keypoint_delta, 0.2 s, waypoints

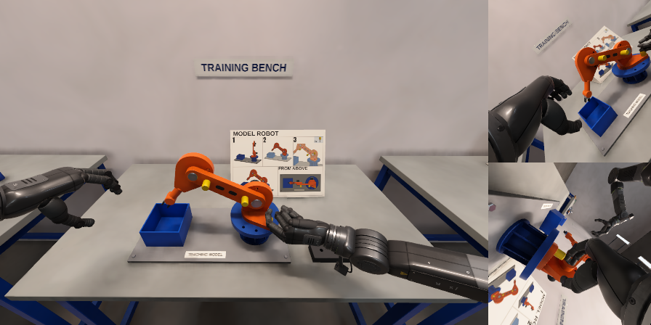R 98 400 356, -42 5 91, -91 2 -42, 32, tips 15 24 124, 26 72 125, 6 70 125, -10 40 66, -22 39 60. L -304 282 271, 18 91 39, -39 42 -82, 60, tips 15 -9 124, 21 -84 125, 5 -84 125, -12 -85 121, -27 -87 109. Base. Head 0 29. Camera 1367, 0 54 84, 100 0 0

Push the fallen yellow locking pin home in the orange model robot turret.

R506487497501499502494500497t500500500i500500499m500499500r500500500l500500500 L500500500502497504498501496t500500500i500500500m500500500r500500500l500501500
